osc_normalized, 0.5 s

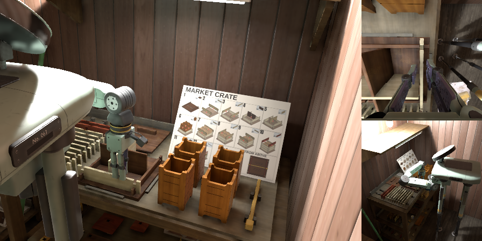R 416 -154 94, 0 0 -100, -99 15 0, 22. Base. Camera -379 -470 663, 90 15 -41, 19 -98 6

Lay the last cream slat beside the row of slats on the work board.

[-0.001, 0.001, -0.126, 0.000, 0.000, 0.000, 0.64, 0.000, 0.000, 0.000]
